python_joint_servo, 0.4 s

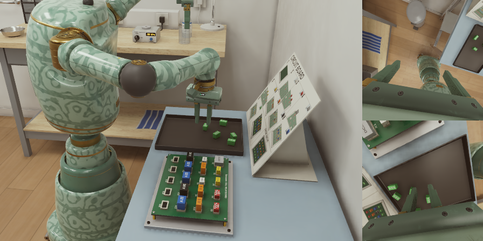R joints 98 44 -96 102 -124 102 131, 494 -214 84, 0 -1 -100, -97 25 0, 28. L joints 135 46 -98 107 162 -124 105, 428 211 318, 0 0 -100, 0 -100 0, 110. Torso joints 298. Base. Camera 461 -1264 654, -3 88 -48, 100 4 0
right.servo_j([1.717, 0.775, -1.669, 1.786, -2.156, 1.787, 2.285])
right.gripper.move(0.028)
left.servo_j([2.350, 0.801, -1.713, 1.862, 2.833, -2.169, 1.833])
left.gripper.move(0.110)
torso.move(0.298)
base.move(0.000, 0.000, 0.000)

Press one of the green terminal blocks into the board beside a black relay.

right.servo_j([1.656, 0.582, -1.645, 1.684, -2.187, 1.773, 2.426])
left.servo_j([2.350, 0.801, -1.713, 1.863, 2.833, -2.168, 1.833])
